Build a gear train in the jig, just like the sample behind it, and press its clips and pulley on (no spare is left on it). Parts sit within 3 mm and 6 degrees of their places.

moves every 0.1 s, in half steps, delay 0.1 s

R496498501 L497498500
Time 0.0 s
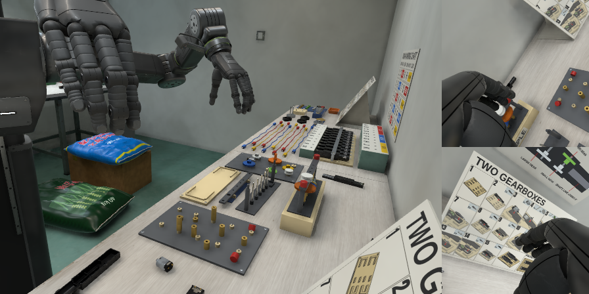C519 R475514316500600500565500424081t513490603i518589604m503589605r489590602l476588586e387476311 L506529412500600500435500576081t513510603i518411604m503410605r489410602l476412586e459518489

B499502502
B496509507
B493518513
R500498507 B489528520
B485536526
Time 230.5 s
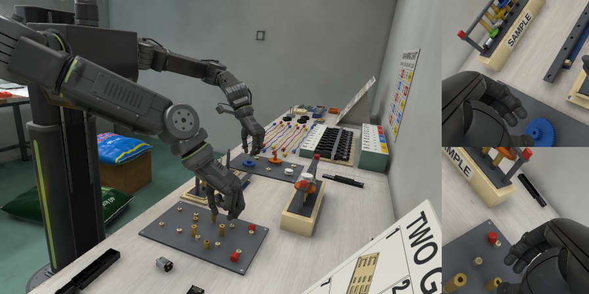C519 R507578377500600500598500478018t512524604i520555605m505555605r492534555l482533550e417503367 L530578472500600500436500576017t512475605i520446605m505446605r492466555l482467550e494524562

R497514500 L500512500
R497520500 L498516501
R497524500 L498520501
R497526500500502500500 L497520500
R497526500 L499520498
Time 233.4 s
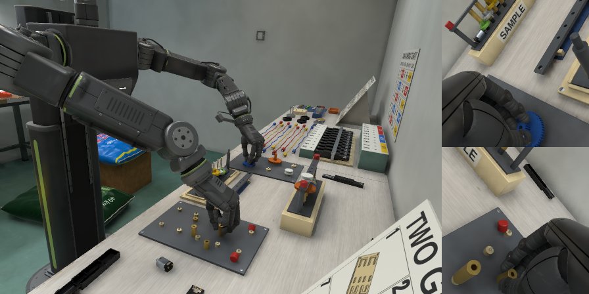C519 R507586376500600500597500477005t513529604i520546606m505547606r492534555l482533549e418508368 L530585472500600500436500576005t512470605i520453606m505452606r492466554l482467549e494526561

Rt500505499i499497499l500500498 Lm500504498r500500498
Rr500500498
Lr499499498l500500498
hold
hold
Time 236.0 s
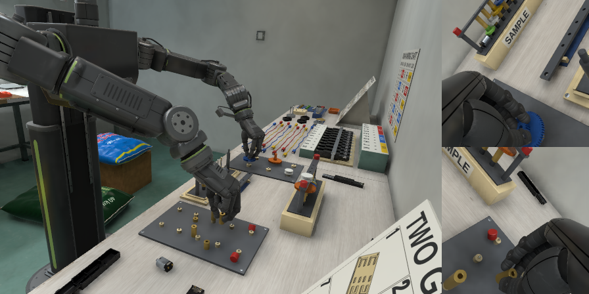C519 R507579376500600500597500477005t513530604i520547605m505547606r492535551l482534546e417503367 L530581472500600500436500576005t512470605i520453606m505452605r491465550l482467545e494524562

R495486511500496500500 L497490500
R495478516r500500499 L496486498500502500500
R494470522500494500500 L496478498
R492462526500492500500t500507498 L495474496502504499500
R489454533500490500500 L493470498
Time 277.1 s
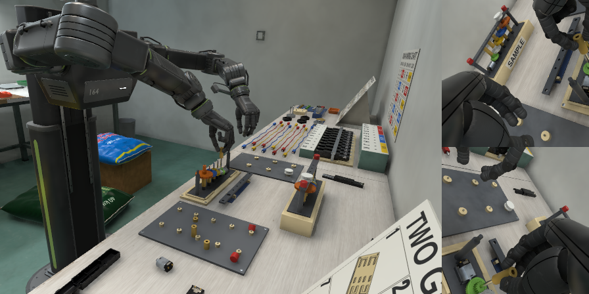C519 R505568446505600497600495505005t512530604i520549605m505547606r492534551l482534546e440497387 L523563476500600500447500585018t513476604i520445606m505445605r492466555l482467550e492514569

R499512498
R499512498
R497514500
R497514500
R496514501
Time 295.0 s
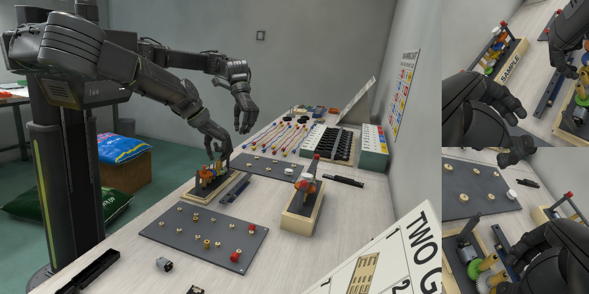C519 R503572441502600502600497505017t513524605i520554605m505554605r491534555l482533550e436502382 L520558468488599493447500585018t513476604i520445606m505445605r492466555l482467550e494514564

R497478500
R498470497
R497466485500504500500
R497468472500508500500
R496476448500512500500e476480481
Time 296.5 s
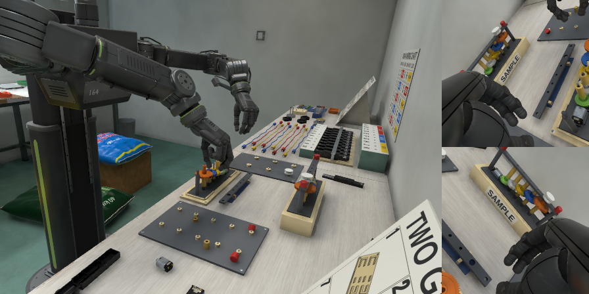C519 R502566408501600501597499477018t513524605i520554605m505554605r491534555l482533550e421497370 L520558468488599493447500585018t513476604i520445606m505445605r492466555l482467550e494514564

R493506399498528501500
R492514402498532501500
R491522403498536501500
R489526404498538501500
R489528404500540500500
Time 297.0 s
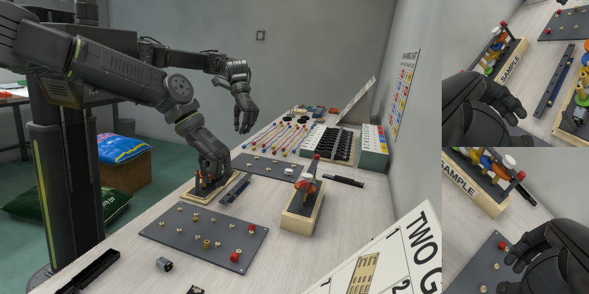C519 R501567389500600500591500458018t513524605i520555605m505554605r491534555l482533550e415498367 L520558468488599493447500585018t513476604i520445606m505445605r492466555l482467550e494514564

R488526407499538498500
R489526411499538498500
R489528421499532498500
R490528436498526501500
R492532456498516501500
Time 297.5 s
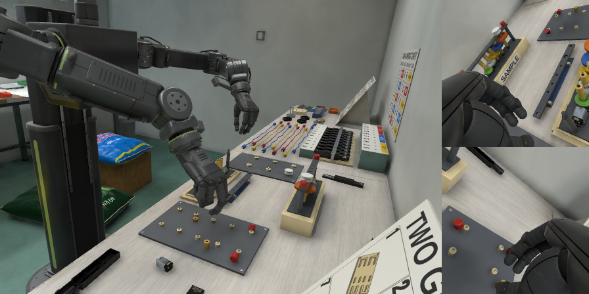C519 R500573371500600501578500437018t513524605i520555605m505554605r491534555l482533550e413501365 L520558468488599493447500585018t513476604i520445606m505445605r492466555l482467550e494514564

R495532474
R499528486
R500522493
hold
hold
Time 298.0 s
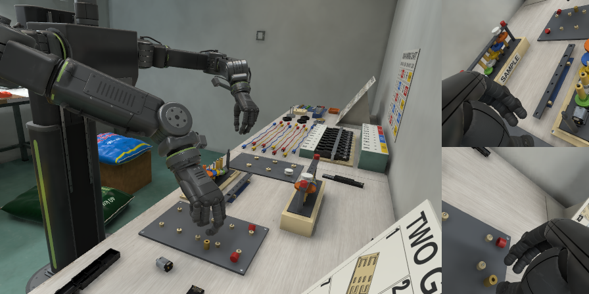C519 R499578365500600500573500432018t513524605i520555605m505554605r491534555l482533550e413504365 L520558468488599493447500585018t513476604i520445606m505445605r492466555l482467550e494514564

hold
hold
R498502501
R498506501500502500500
R500514503500504500500
R500518503500506500500
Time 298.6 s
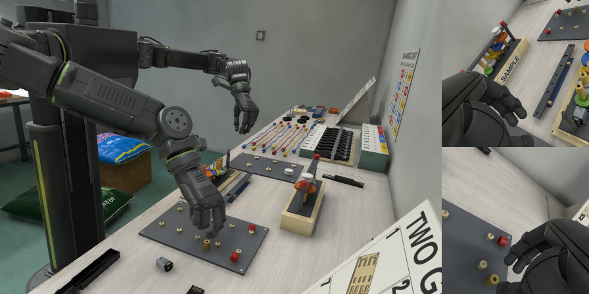C519 R499580365500600500573500432018t513524605i520555605m505554605r491534555l482533550e414505365 L520558468488599493447500585018t513476604i520445606m505445605r492466555l482467550e494514564

R500522503499506498500
R498524501499508498500
R498526501
R497526502500506500500
R498520504500506500500
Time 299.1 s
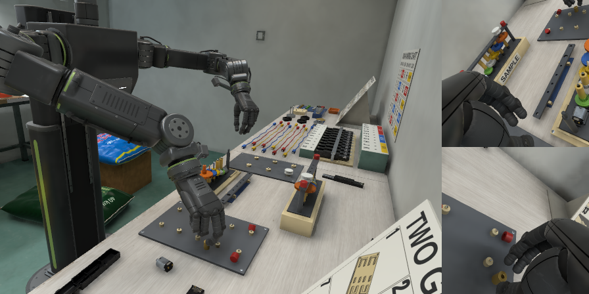C519 R499584365500600500570500429018t513524605i520555605m505554605r491534555l482533550e415507366 L520558468488599493447500585018t513476604i520445606m505445605r492466555l482467550e494514564

R500514503
R500508503
R498504501
hold
hold
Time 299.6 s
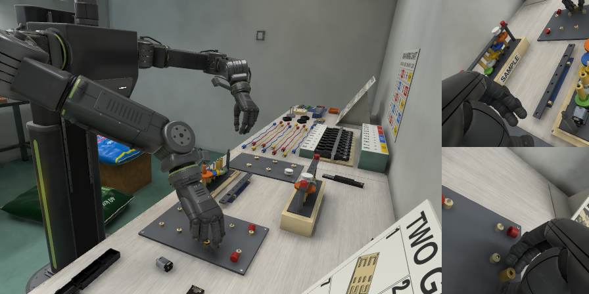C519 R499587365500600500568500427018t513524605i520555605m505554605r491534555l482533550e417509367 L520558468488599493447500585018t513476604i520445606m505445605r492466555l482467550e494514564

hold
Rt500504499i500498500m500497500
R500500500t500506499i500496500m500495500
Rt500506500m500495500
Ri500496500m500495500
R498498501t500503500i500496500m500495500
Rt499500500i500496501m500499500
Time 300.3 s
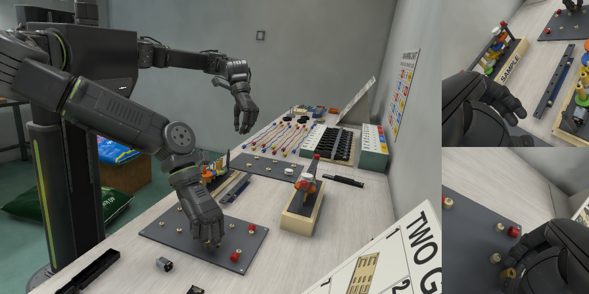C519 R500587365500600500568500427008t513530605i520551605m505549606r491534555l482533550e417509367 L520558468488599493447500585018t513476604i520445606m505445605r492466555l482467550e494514564

Ri500495500
Rt500504499i499499500m500497499
Rt501509497i499499498m500495498r500500498l500500499
Rt501507498i499501499m500496499l500500498
Ri500499499r500500497
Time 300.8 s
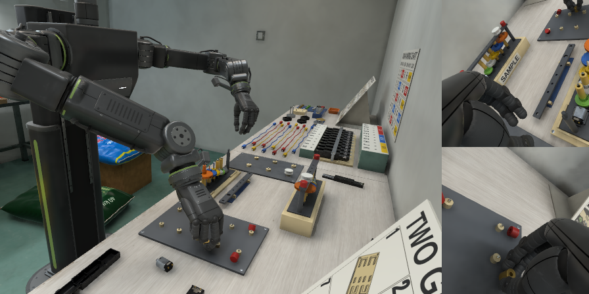C519 R500587365500600500568500427005t513530605i520548606m505547606r491534555l482533550e417509367 L520558468488599493447500585018t513476604i520445606m505445605r492466555l482467550e494514564

Rl501500498
Ri500497499r500501498l500501498
hold
hold
R500498503
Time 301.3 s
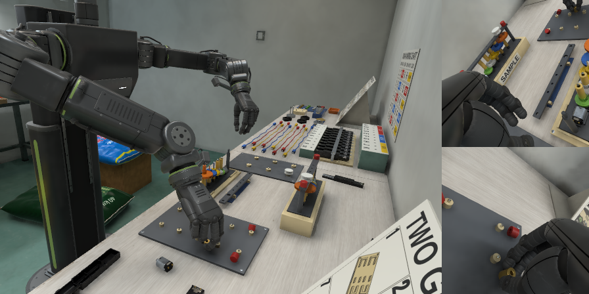C519 R500587365500600500568500427005t513531604i520549605m505547606r491535551l482534546e417509367 L520558468488599493447500585018t513476604i520445606m505445605r492466555l482467550e494514564

Re507494502
Le502498496
hold
hold
hold
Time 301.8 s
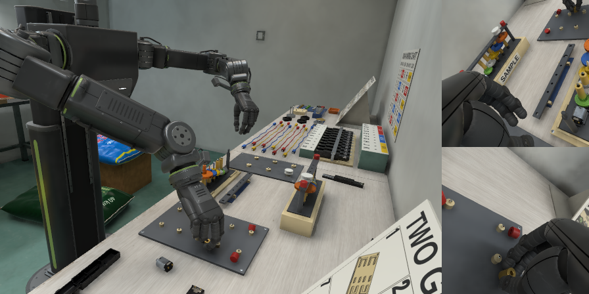C519 R500587366500600500568500427005t513531604i520549605m505547606r491535551l482534546e417508367 L520558468488599493447500585018t513476604i520445606m505445605r492466555l482467550e494514564

hold
R498494501
R498490501
R498480501
R497470500
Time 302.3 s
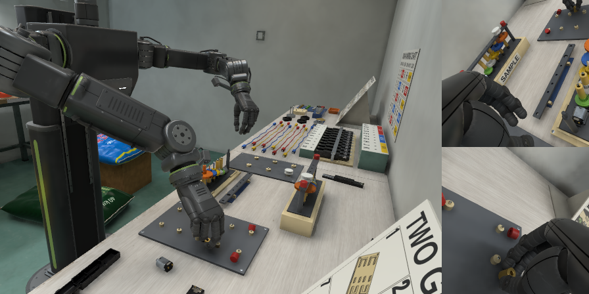C519 R500586366500600500568500427005t513531604i520549605m505547606r491535551l482534546e417508367 L520558468488599493447500585018t513476604i520445606m505445605r492466555l482467550e494514564

R497460502
R497452510500498500500
R496450528502492499500
R497452547500484500500
R496456565500476500500
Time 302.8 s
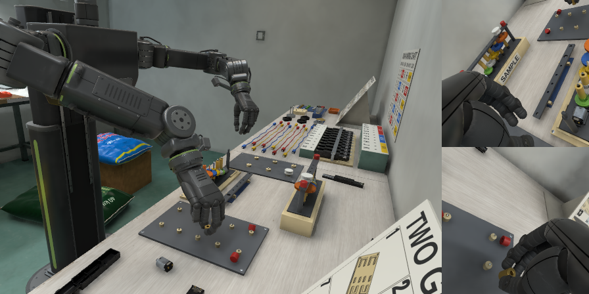C519 R500579368500600500569500428005t513531604i520549605m505547606r491535551l482534546e416504367 L520558468488599493447500585018t513476604i520445606m505445605r492466555l482467550e494514564

R494460579500472500500
R495462588500470500500t499505499m500496498r500500499
R496464592501468502500t499506498l500500499
R497466594501466502500
R497468594503466500500t500506498r500500499
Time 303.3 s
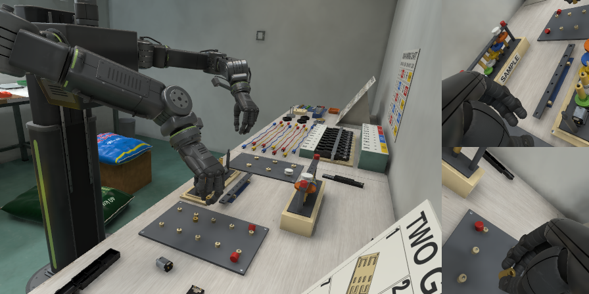C519 R499571383500600499582499442005t513531605i520549605m506547606r492535551l482534546e415500366 L520558468488599493447500585018t513476604i520445606m505445605r492466555l482467550e494514564

R496470592502466499500m499496498
R497472594500466500500
R499476593498466501500
R500484594500464503500
R502490593498464504500e538486524
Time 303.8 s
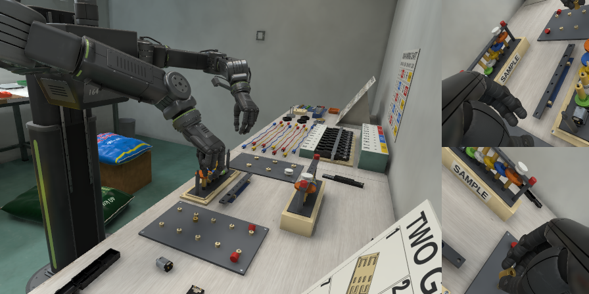C519 R499566401500600499592500462005t513531604i520549605m505547605r492535550l482534545e417497368 L520558468488599493447500585018t513476604i520445606m505445605r492466555l482467550e494514564

R504494594497464502500e541486529
R505498595497462502500
R505500595497462502500
R505500595497462502500
R505500591495466504500
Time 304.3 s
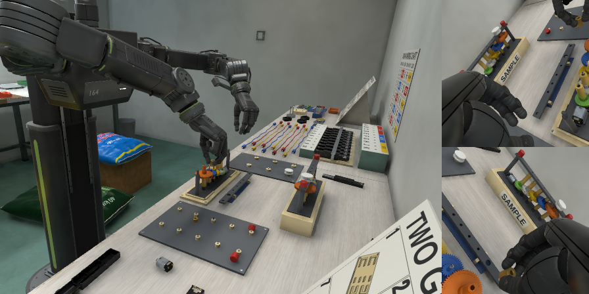C519 R500566419498600497599501486005t513531604i520549605m505547605r492535550l482534545e425495373 L520558468488599493447500585018t513476604i520445606m505445605r492466555l482467550e494514564

R503500582497470502500
R501504572497474502500
R499510556
R498518541
R500518527
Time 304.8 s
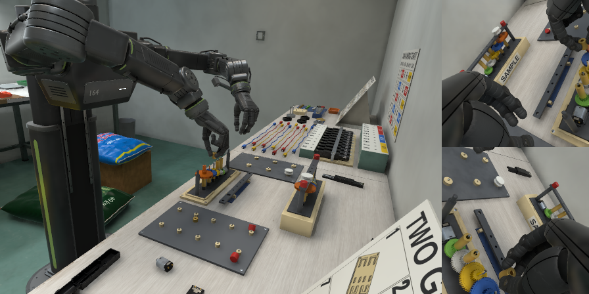C519 R500567433497600494600503504005t513531604i520549605m505547605r492535550l482534545e432495380 L520558468488599493447500585018t513476604i520445606m505445605r492466555l482467550e494514564

R500514517
hold
hold
R497500502
hold
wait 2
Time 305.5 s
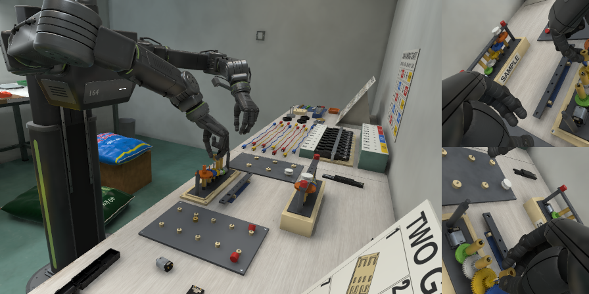C519 R501569436497600494600503504005t513531604i520549605m505547605r492535550l482534545e435496382 L520558468488599493447500585018t513476604i520445606m505445605r492466555l482467550e494514564

hold
R494500499494498492500
R492500499489498485500
R493500500491500484500
R494500499
R497502500498500494500
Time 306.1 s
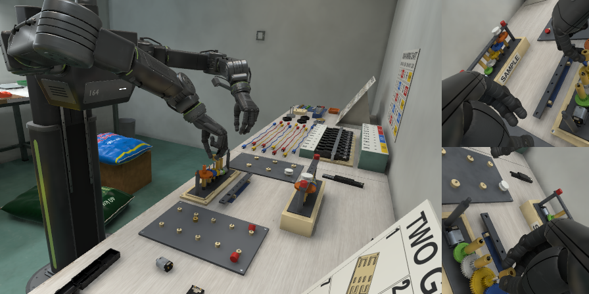C519 R500569436504599490600497505004t513531604i520549605m505547605r492535550l482534545e435497382 L520558468488599493447500585018t513476604i520445606m505445605r492466555l482467550e494514564

R499504498
R497506500
R498508501
R498510501t499505498i499497499
R498512501
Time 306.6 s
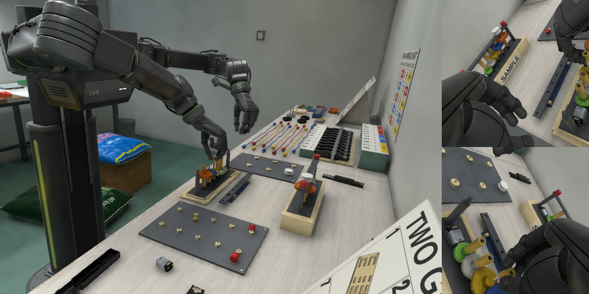C519 R500570436505599489600495505004t513531604i520549605m505547605r492535550l482534545e435498381 L520558468488599493447500585018t513476604i520445606m505445605r492466555l482467550e494514564

R497514500
R497516500
R497516500
R497516500
hold
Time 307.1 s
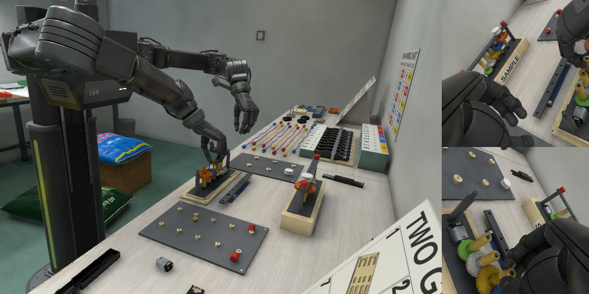C519 R500573436505599489600495505005t513531604i520548605m505547605r492535550l482534545e435500382 L520558468488599493447500585018t513476604i520445606m505445605r492466555l482467550e494514564

hold
hold
hold
Rt499504499i500498499m500498499
Rt500501500i500499500m500499500
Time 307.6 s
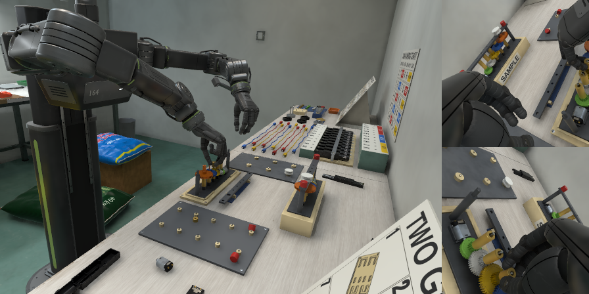C519 R500575436505599489600495505005t513531604i520548605m505547605r492535550l482534545e436501382 L520558468488599493447500585018t513476604i520445606m505445605r492466555l482467550e494514564

Rt500499500i500501500m500501500
Rt500499500i500502500m500501500
Rt500498500i500502500m500502500
Rt500498500i500503500m500503500
Rt500496500i500503500m500504500
